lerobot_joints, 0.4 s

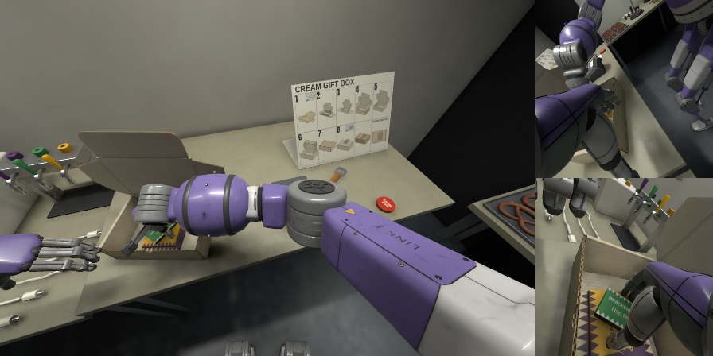R joints 84 -16 -92 73 37 -55 38, 382 308 34, 1 2 -100, 51 86 3, 66, tips 15 5 124, 21 86 125, 4 87 125, -12 86 121. L joints 56 118 -71 114 149 -52 -110, 239 418 133, 0 0 -100, -26 97 0, 96, tips 15 22 117, 21 -116 118, 4 -117 119, -12 -118 116. Torso joints 441. Base. Head 0 50. Camera 160 0 520, 64 0 -76, 0 -100 0
{"right_j1.pos": 83.7, "right_j2.pos": -15.6, "right_j3.pos": -91.8, "right_j4.pos": 72.8, "right_j5.pos": 37.0, "right_j6.pos": -55.3, "right_j7.pos": 37.6, "right_grip.pos": 69, "right_thumb_x.pos": 14.9, "right_thumb_y.pos": 5.0, "right_thumb_z.pos": 124.3, "right_index_x.pos": 21.1, "right_index_y.pos": 85.9, "right_index_z.pos": 125.4, "right_middle_x.pos": 4.2, "right_middle_y.pos": 86.5, "right_middle_z.pos": 124.9, "right_ring_x.pos": -12.4, "right_ring_y.pos": 86.3, "right_ring_z.pos": 121.3, "left_j1.pos": 56.3, "left_j2.pos": 117.5, "left_j3.pos": -70.7, "left_j4.pos": 113.7, "left_j5.pos": 149.4, "left_j6.pos": -52.1, "left_j7.pos": -110.2, "left_grip.pos": 100, "left_thumb_x.pos": 15.0, "left_thumb_y.pos": 22.3, "left_thumb_z.pos": 117.5, "left_index_x.pos": 20.6, "left_index_y.pos": -116.2, "left_index_z.pos": 117.7, "left_middle_x.pos": 4.2, "left_middle_y.pos": -116.9, "left_middle_z.pos": 118.9, "left_ring_x.pos": -12.3, "left_ring_y.pos": -117.7, "left_ring_z.pos": 115.6, "t1.pos": 440.6, "forward.pos": 0.0, "left.pos": 0.0, "turn_left.pos": 0.0, "pan.pos": -0.1, "tilt.pos": 49.9}

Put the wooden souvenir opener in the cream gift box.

{"right_j1.pos": 87.4, "right_j2.pos": -15.4, "right_j3.pos": -88.0, "right_j4.pos": 77.7, "right_j5.pos": 39.7, "right_j6.pos": -61.1, "right_j7.pos": 37.6, "right_grip.pos": 66, "right_thumb_x.pos": 14.7, "right_thumb_y.pos": 7.6, "right_thumb_z.pos": 124.8, "right_index_x.pos": 21.1, "right_index_y.pos": 85.5, "right_index_z.pos": 125.5, "right_middle_x.pos": 4.4, "right_middle_y.pos": 85.8, "right_middle_z.pos": 124.9, "right_ring_x.pos": -12.3, "right_ring_y.pos": 86.1, "right_ring_z.pos": 121.3, "left_j1.pos": 56.3, "left_j2.pos": 117.5, "left_j3.pos": -70.7, "left_j4.pos": 113.7, "left_j5.pos": 149.4, "left_j6.pos": -52.1, "left_j7.pos": -110.2, "left_grip.pos": 100, "left_thumb_x.pos": 15.0, "left_thumb_y.pos": 22.5, "left_thumb_z.pos": 117.4, "left_index_x.pos": 20.6, "left_index_y.pos": -116.2, "left_index_z.pos": 117.7, "left_middle_x.pos": 4.2, "left_middle_y.pos": -116.9, "left_middle_z.pos": 118.9, "left_ring_x.pos": -12.3, "left_ring_y.pos": -117.7, "left_ring_z.pos": 115.7, "t1.pos": 440.6, "forward.pos": 0.0, "left.pos": 0.0, "turn_left.pos": 0.0, "pan.pos": 0.1, "tilt.pos": 49.9}
